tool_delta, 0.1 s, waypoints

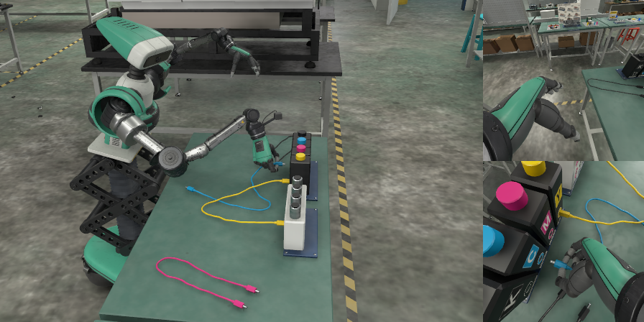R 113 897 1606, 50 80 32, -13 44 -89, 3, tips 19 33 106, 19 58 107, 7 45 62, -10 43 55, -22 42 51. L -4 708 2136, 4 84 -54, -100 1 -7, 96, tips 15 12 123, 21 -106 124, 4 -106 125, -13 -107 122, -28 -104 102. Base. Camera 1754, -1 48 88, 100 3 0

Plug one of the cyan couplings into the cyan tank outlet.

R516499509500500500497t500504498i501495498m500499501r500500500l501499500 L500500500500498501500 B500500500
